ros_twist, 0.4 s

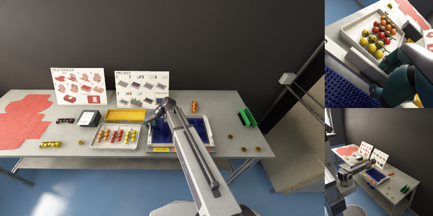R 595 265 70, -2 2 -100, -6 100 2, 16, tips 16 35 120, 23 66 122, 5 65 121, -7 29 66, -17 28 67. Base. Head 1 46. Camera 35 174 832, 70 2 -72, 3 -100 0

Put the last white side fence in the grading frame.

twist: {linear: {x: 0.000, y: 0.000, z: -0.032}, angular: {x: 0.00, y: 0.00, z: 0.00}}
gripper: {position: 0.002}
thumb: {thumb_x: 0.000, thumb_y: 0.000, thumb_z: 0.000}
index: {index_x: 0.000, index_y: 0.000, index_z: 0.000}
middle: {middle_x: 0.000, middle_y: 0.000, middle_z: 0.000}
ring: {ring_x: 0.000, ring_y: 0.000, ring_z: 0.000}
little: {little_x: 0.000, little_y: 0.000, little_z: 0.000}
cmd_vel: {linear: {x: 0.000, y: 0.000}, angular: {z: 0.000}}
head: {pan: 0.00, tilt: 0.00}
